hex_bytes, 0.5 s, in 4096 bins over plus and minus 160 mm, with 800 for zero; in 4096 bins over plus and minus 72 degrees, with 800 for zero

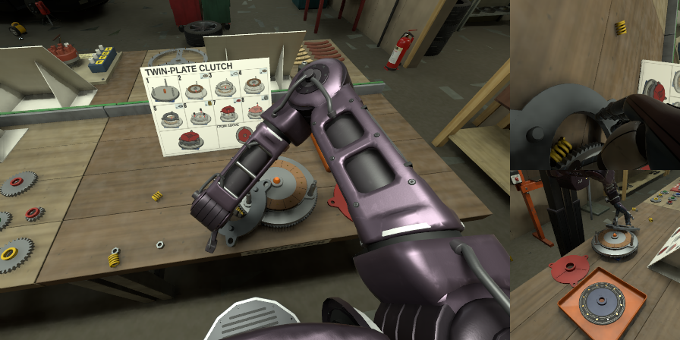R -65 514 273, 52 80 29, -77 28 58, 79, tips 25 7 106, 18 89 104, 3 108 104, -10 88 102, -32 104 71. Base. Head -13 52. Camera 1433, 0 79 62, 100 0 0

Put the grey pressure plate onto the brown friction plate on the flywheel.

80080080080080080022E80285C7EE8047A4811800800800800800800800800800800800800800800
